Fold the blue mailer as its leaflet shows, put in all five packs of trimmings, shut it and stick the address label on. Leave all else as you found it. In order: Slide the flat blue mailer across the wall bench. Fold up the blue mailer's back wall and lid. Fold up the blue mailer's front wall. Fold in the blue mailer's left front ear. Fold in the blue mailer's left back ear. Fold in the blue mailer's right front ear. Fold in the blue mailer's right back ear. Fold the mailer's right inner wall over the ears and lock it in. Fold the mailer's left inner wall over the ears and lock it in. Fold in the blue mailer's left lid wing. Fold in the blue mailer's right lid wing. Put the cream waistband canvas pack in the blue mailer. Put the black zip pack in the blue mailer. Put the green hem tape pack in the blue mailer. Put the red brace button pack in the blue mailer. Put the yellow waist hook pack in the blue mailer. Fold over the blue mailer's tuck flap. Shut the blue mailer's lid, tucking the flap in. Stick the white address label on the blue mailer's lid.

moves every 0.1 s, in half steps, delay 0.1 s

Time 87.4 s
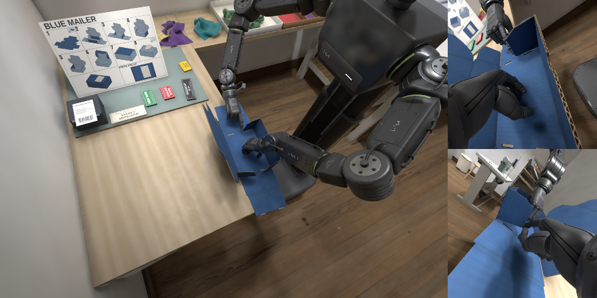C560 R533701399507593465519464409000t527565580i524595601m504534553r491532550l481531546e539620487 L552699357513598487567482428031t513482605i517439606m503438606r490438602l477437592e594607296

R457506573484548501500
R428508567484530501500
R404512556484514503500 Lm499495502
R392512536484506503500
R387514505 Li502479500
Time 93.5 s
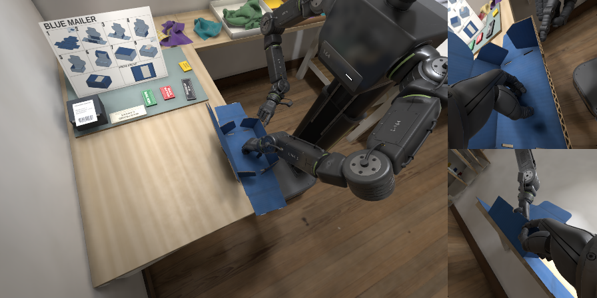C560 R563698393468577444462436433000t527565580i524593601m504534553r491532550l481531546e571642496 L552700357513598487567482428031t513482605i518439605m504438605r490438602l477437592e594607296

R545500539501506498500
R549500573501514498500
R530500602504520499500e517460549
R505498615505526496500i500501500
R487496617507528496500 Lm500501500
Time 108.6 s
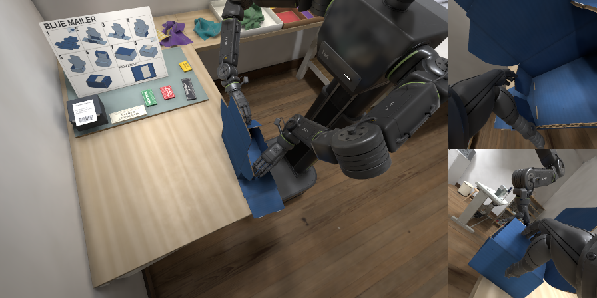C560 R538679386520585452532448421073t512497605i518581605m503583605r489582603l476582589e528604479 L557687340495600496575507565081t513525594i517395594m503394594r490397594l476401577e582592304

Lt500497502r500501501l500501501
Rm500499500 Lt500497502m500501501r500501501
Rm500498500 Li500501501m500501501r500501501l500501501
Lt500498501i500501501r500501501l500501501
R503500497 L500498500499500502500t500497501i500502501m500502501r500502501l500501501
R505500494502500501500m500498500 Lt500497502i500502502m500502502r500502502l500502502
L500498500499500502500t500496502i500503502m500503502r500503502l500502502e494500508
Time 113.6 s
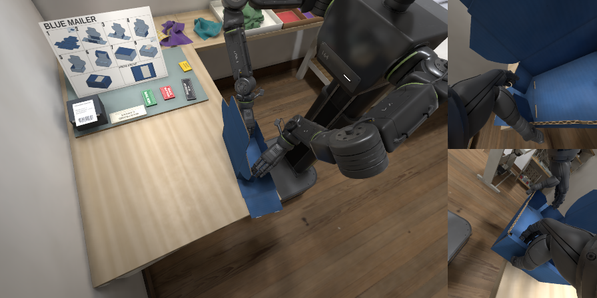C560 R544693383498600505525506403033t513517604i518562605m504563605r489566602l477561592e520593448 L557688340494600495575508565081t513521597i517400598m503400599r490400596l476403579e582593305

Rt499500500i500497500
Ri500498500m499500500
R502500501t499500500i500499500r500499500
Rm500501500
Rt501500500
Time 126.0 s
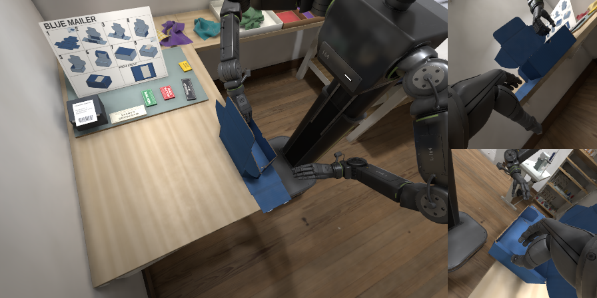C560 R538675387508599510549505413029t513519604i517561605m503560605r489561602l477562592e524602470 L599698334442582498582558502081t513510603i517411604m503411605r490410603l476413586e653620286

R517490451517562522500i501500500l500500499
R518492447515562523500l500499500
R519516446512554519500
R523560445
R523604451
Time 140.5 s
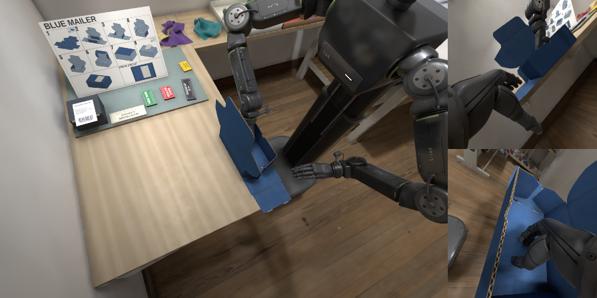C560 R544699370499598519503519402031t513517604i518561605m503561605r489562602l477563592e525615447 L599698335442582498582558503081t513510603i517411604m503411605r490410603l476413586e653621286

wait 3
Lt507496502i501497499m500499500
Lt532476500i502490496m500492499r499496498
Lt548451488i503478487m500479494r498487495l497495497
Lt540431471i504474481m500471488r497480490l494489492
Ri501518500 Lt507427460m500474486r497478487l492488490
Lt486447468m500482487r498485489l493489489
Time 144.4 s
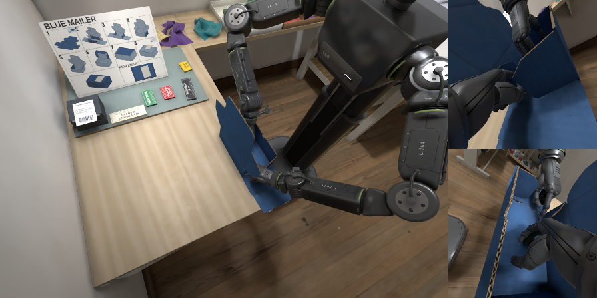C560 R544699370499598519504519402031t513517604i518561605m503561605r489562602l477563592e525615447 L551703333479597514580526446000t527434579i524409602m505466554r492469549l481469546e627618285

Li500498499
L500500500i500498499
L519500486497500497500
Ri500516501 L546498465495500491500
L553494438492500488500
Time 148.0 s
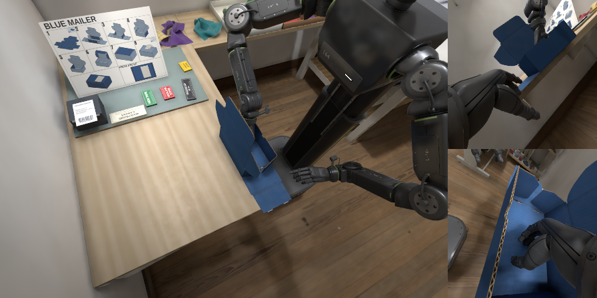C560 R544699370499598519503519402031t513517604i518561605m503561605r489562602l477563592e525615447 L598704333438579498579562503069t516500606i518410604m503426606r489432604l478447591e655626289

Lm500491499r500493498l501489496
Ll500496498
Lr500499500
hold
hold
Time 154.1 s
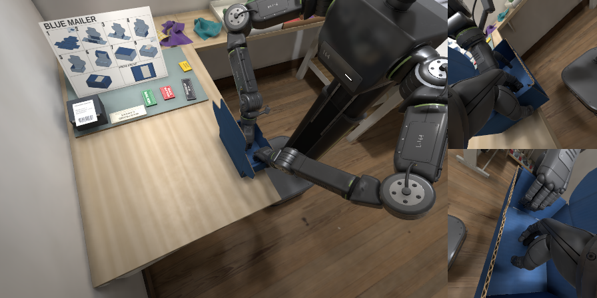C560 R544699370499598519503519402031t513517604i518561605m503561605r489562602l477563592e525615447 L561695344506600494543492410026t513478603i517440605m504438605r490436602l477440592e613610285

Lt500484495i500509498m500506499r500502500l500503500
L499514496502510491500t499484495i500511498r500502500l500503500
L501514496t498483494r500503500
L503514495502502499500t497483494i500510498
Ri501513501 L502514493502502499500r500502500
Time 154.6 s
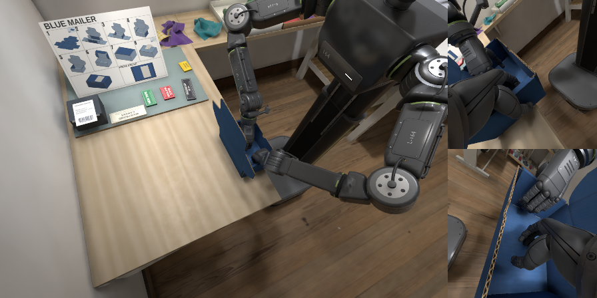C560 R544699371499598518503518402032t513517604i517562605m503561605r489562602l477563592e525615447 L560697343517598492530488405020t516475603i518442604m504442604r490440602l477443592e608611288

Ri502512502 L504516493504500501500t499483494r500502500
L504514493514500504500
L505514490521500506500
L505516488528500508500r500502500
L505516488526500509500
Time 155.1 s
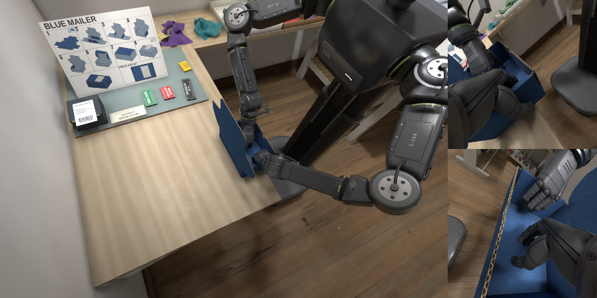C560 R544699370499598518503518402031t513518604i518561606m503561605r489562602l477563592e525615447 L561697343514599500530495405019t516473602i518442604m504442604r490443602l477443592e611613288

Ri501513500 L505518490
L504518493505500503500
L503522495498500499500r500503499
L503524497495500497500
L503526497493500498500
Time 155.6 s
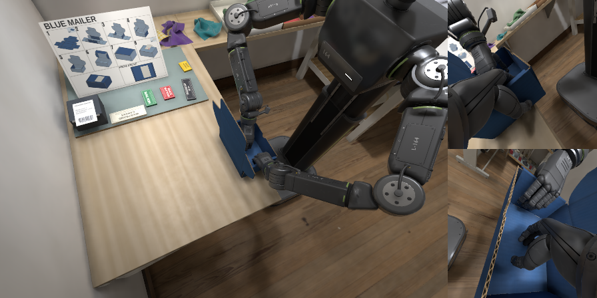C560 R544699371499598518503518402032t513518604i518562606m503561605r489562602l477563592e525615447 L561698342511599511530507405018t516471602i518440605m504441604r490443602l477443592e616617287

Ri501511501 L503526497493500498500
hold
hold
L505522496497500497500
Ri502510501
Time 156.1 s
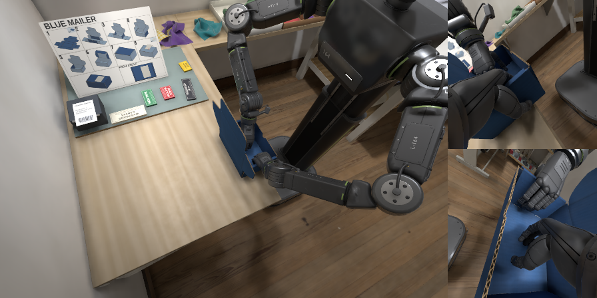C560 R544699371499598518503518402032t513518604i517562605m503561605r489562602l477563592e525615447 L561699342511599508530505405018t516472602i518440605m504441604r489443601l477443592e615617288

hold
hold
L505516494504500501500t499483494i499515497m500506499
L507512494513500502500t500479492i499516496m500507499
Ri502510501 L506508492518500505500t500479491i500517495m500507498
L505506494521500506500m500507498
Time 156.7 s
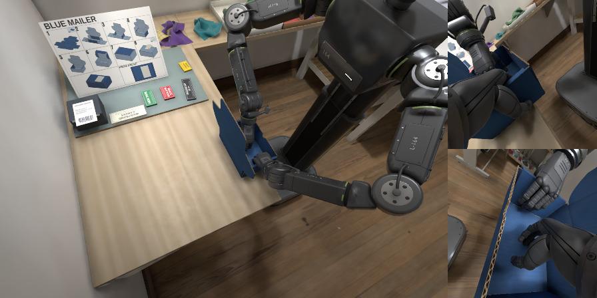C560 R544699370499598518503518402032t513517604i518562605m503561605r489562602l477563592e525615447 L561699342511599511529508405017t516471602i517441605m504441604r489443601l477443592e616617288

Ri501510501 L505502496521500506500t500479491i500518495m500509498r500503500l500503500
L503498497521498506500
L503498497516498504500
Lt501479490i499515495m500505498r500503500
L504500499506498500500
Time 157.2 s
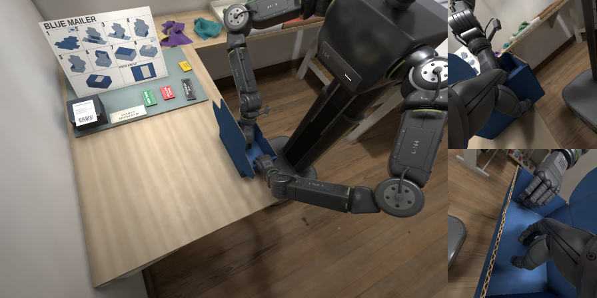C560 R544699370499598519503519402031t513517604i518561605m503561605r489562602l477563592e525615447 L561698342507597524528521406010t516469602i518445605m503446604r489447601l477446592e620621288

Ri501510502
Lt501476489i500516495m501507498r500503499l500503500
hold
hold
Ri500510501 L502502499
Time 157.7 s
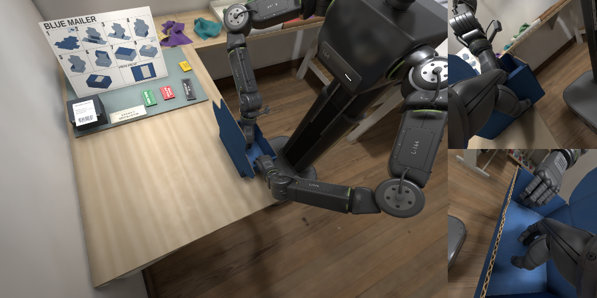C560 R544699370499598519503519402031t513517604i518561605m503561605r489562602l477563592e525615447 L561698342506597525528522407008t516468602i518446605m504448604r489449601l476449592e620621288

hold
hold
L501502502494498495500t502477487m500504498
L499502504481498491500
Ri501511501 L500502506469498488500
L500502508467498487500
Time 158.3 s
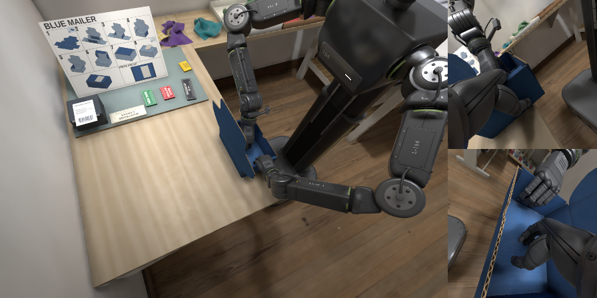C560 R544699370499598519503519402031t513517604i517561605m503561605r489562602l477563592e525615447 L561698341507598521528518406006t516467602i518447605m504448604r489450601l476449592e619620287

L500502506479498492500t502477488i498516494m500506498r501502500l501502500
L499500504499498498500
L501500502516500504500
Ri501512502 L500500500523500508500
L498500501526500509500
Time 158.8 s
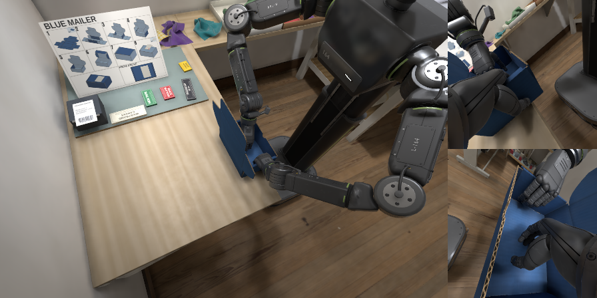C560 R544700370499598519503519402031t513517604i517560605m503561605r489562602l477563592e525615447 L562698341511599511530507405003t515466602i516449604m504450604r490451601l477451592e616617287

L498500501526500509500
L498500501521498506500t504476487m500504499r500502500
L499502502i501513495
Ri502513501 L499502502m500503499
Lr500502499l500501500
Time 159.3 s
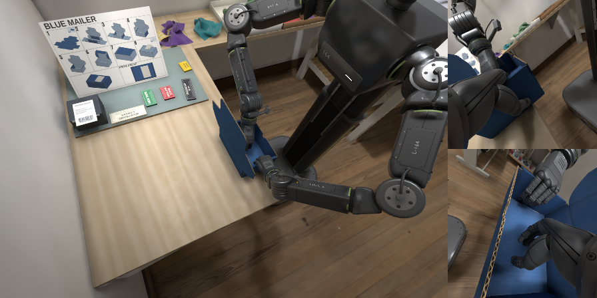C560 R544699370499598519503519402031t513518604i517560606m503561605r489562602l477563592e525615447 L561698341506597524528522407003t516466602i516450604m503451604r490452601l477451592e620621288

hold
hold
L499504504497498497500t502477489i500512496m500502499r500501500
L499504504488498493500t502479490i500511496l500499500
L500506506481498491500t502480490i500510496m500501499
L498506507481498491500t502482491
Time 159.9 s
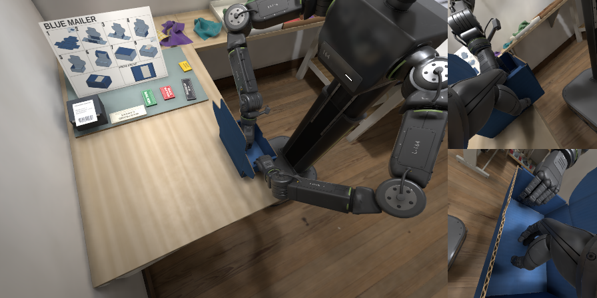C560 R544699370499598519503519402031t513517604i518560606m503561605r489562602l477563592e525615447 L561698341506597521528519406003t516466602i517449605m503451604r490452601l477452592e620620287

L500508506483500493500l500501500
Ri501514500 L500512506488500493500t502483492
L500512506i500510496
L499514504494500495500
L499516504495500497500t501484493l500499500
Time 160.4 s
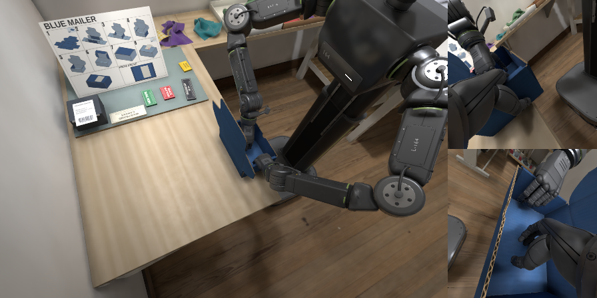C560 R544700370499598519503519402031t513517604i518561605m503561605r489562602l477563592e525615447 L561699341510599510529507405004t517466602i517449605m503450604r490452602l477452592e616617287

Ri501513502m500500501 L499518504493500498500i499509497
Lt498485494i499511497m500504499
hold
hold
Rm500499500
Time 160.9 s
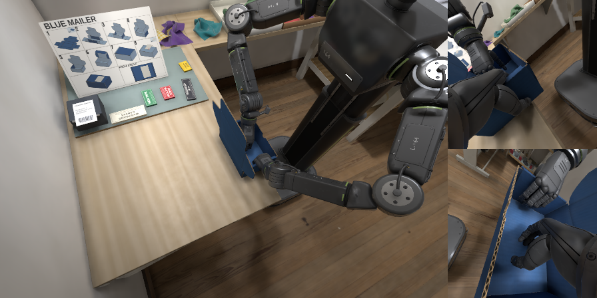C560 R544699370499598519503519402031t513518604i517561605m503561605r489562602l477563592e525615447 L561699341511599507529504404004t517466602i517450605m503451604r490452602l476451592e615616287

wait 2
R500510506 L501510502t500478489i500513495m500504498r500502499l501501500
R500502508m500501500 L501506504t500477488i500514494
R500500506 Li499514494
L501506504t500477488
Ri501510501 Lm501504498
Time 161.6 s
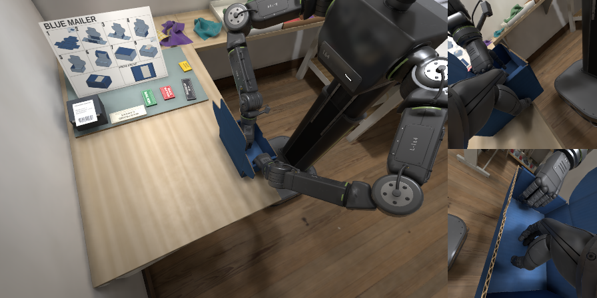C560 R544699371499598520503520402032t513517604i518564606m503561605r489562602l477563592e525615447 L561699341511599507529504404003t517467602i518450605m503451604r490453601l477452592e615616287

hold
Ri501508500
Ri500507500
Ri500506500 B503498500
Ri500505500 B511494500
Ri500504500 B523488500
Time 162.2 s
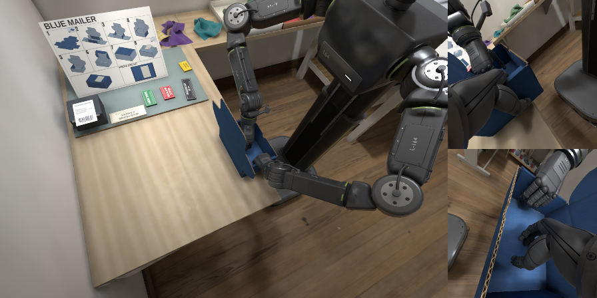C560 R544699371499598520503520402033t513517604i518565606m503561605r489562602l477563592e524614447 L561699341511599507529504404003t517467602i517450605m504451604r490453601l477452592e614616287

Ri500501499 B534481500
Ri500500499 B542477500
Ri500499499 B546474499
Ri499498500 B547474499
Ri499497500 B545475500
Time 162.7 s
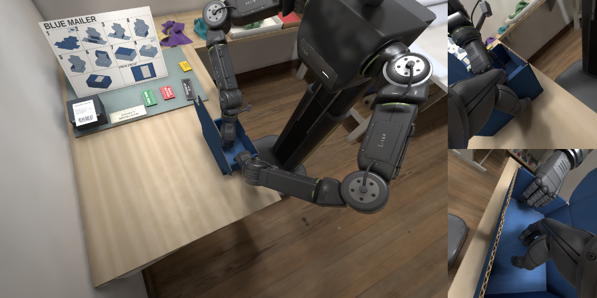C560 R522699373499598520503520402034t513517604i518566605m503561605r489562602l477563592e503614449 L539699344512599507529504404003t517466602i517450605m504451604r490453601l477452592e593616289

Ri499496500 B540478500
B532482500
R503502503i500496500 B521488500
B510495500
Ri500497500
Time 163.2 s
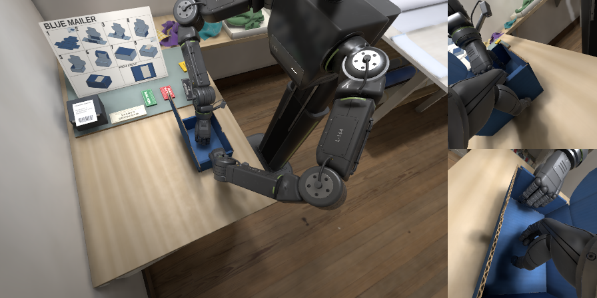C560 R499699374500598520503520402032t513517604i518563605m503561605r489562602l477563592e480614451 L516699345512599507529503404003t517466602i517450605m504451604r490453601l477452592e571616291

Ri499497500
hold
Ri500501500
hold
hold
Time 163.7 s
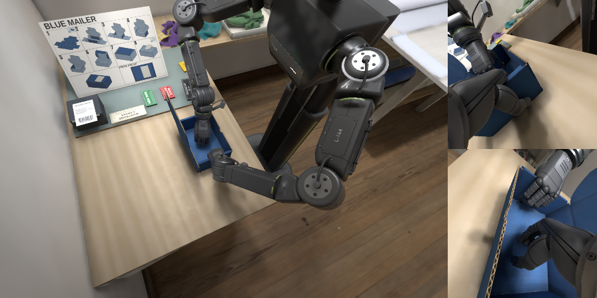C560 R499699374499598521503521402030t513517604i517559605m503561605r489562602l477563592e480615450 L516699345511599507529504404003t517465602i517449605m504450604r490452601l477452592e570616291

hold
R500504500i500502500 L500500500500500500500
R500508500500502500500
R501512502
R499514502502504499500i501503501 Lt499484492i500512495
R499514504i501504502 L501498502498498499500t500494498i500504499m500502500r500501500
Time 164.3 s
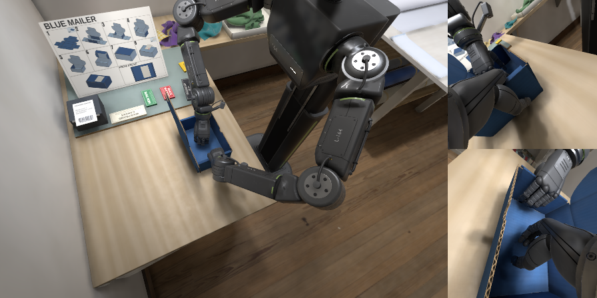C560 R499700374499598520503520402029t513517604i517558604m503560604r489562602l477563592e480615450 L516699345511599507529504404003t517465602i517449605m504450604r490452601l477452592e570616291

Ri500505502 L501496502496498499500t500501500i500499500m500499500r500499500
Ri500507502 L501496502495498497500t500501500i500499500m500499500r500499500l500498500
Ri500508502m500503502 L499488502496498499500t500502500i500498500m500498500r500498500l500497500
Ri500509502m500504502 L497452505496498499500t500502500i500498500m500498500r500497500l500496500
Ri500510502 L495414506t499508501i500495500m500494500r500493500l500493500
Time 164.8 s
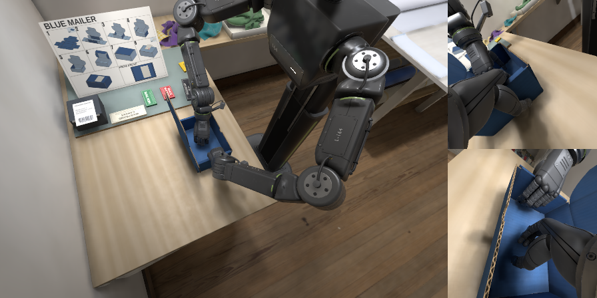C560 R499700374500598520502520402028t513517604i518557605m503559605r489562602l477563592e480615450 L516698345512599505530501405009t517468603i517446605m504448604r490450602l477450592e569615290

L497384503t497512501i500494500m500493500r500492500l499489500
Ri500511502m500505502 L500380500499496498500t497508501i500498500m500497500r500495500l500493500
Ri500512502 L507406483503480495500t498508501i501497500m500496501r500494500l500493500
Ri500513502 L517442466507462489500t498504501
L523468451509448489500t499504500i500496500m500496500r500496500l500496500
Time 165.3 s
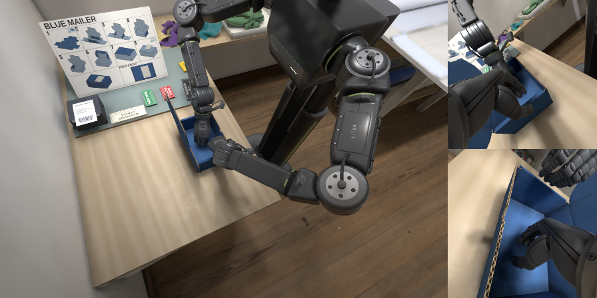C560 R499700374500598520502520402029t513517604i518558605m503560605r489562602l477563592e480615451 L516677344513599505536500407027t514480604i517441605m504441605r490441602l477439592e573604285

Ri500513501m500505501 L526480446511444486500t499502500i500498500
Ri499514501m500505502 L521484444511442486500t500503500i500497500m500497500r500497500l500497500
Ri499515501 L514486444512442486500t500503500m500497500l500497500
Rm500506502 L502490443518444484500t500503500i500498500r500497500
Ri500516501 L489494441525446484500t500503500i500498500m500498500l500498500
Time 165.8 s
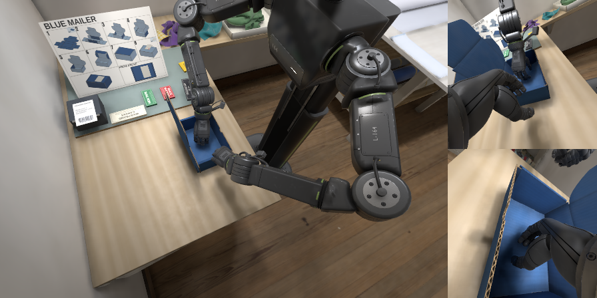C560 R499700374500598520502520402029t513517604i518558605m503560605r489562602l477563592e480615451 L520672333517597519571501429036t513485604i518436605m504436605r490436602l477434592e588600281

L479498437528448483500i500498500m500498500r500498500l500498500
Ri500516501 L473498437531448485500t500503500i500497500m500497500r500498500l500497500
Ri499517501 L472498440531450485500r500498500
Rm501506502 L468498441531450485500i500498500r500498500
Ri499518501 L453496447532450488500
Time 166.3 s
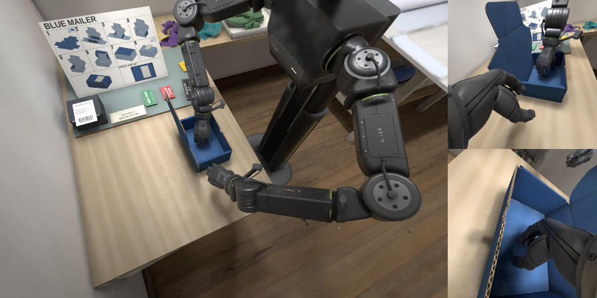C560 R499700374500598520502520402030t513517604i518559605m503561605r489562602l477563592e480615451 L516671321517588545592503461043t513488604i518433605m504433605r490433602l477431592e594601281

L435496457533448492500
Ri499519500 L414494465532448497500
L403494470532446497500
L398492474531446499500
Ri500518501m500506502 L403492477529448500500
